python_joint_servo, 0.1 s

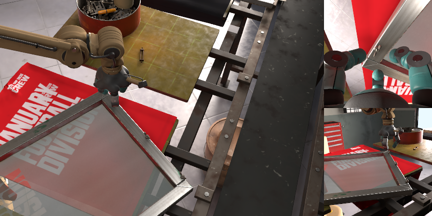R joints 13 60 115 0 90 151, 729 -157 82, -1 0 -100, -96 -28 1, 43, tips 0 -32 119, 28 16 119, -27 16 119. Torso joints 228. Camera 542 -850 1001, 27 52 -81, 92 -39 6
arm.servo_j([0.221, 1.039, 2.011, -0.001, 1.578, 2.640])
arm.gripper.move(0.043)
arm.move_thumb(0.000, -0.032, 0.119)
arm.move_index(0.028, 0.016, 0.119)
arm.move_middle(-0.027, 0.016, 0.119)
torso.move(0.228)

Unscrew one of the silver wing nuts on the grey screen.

arm.servo_j([0.221, 1.076, 2.035, -0.002, 1.576, 2.638])
arm.gripper.move(0.033)
arm.move_thumb(0.000, -0.030, 0.118)
arm.move_index(0.025, 0.014, 0.118)
arm.move_middle(-0.024, 0.014, 0.118)
